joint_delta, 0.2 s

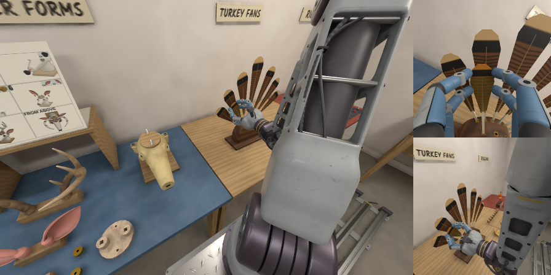R joints 55 31 143 126 86 -118, 715 -275 264, 100 -2 0, -2 -84 55, 34, tips 19 -25 146, 18 25 146, -18 25 146, -18 -25 146. Torso joints 430. Base. Camera 276 147 590, 65 -38 -65, -51 -86 0

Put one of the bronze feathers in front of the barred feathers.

R502502499499501499486t500509497i500487496m500487496r500512497 B500500500
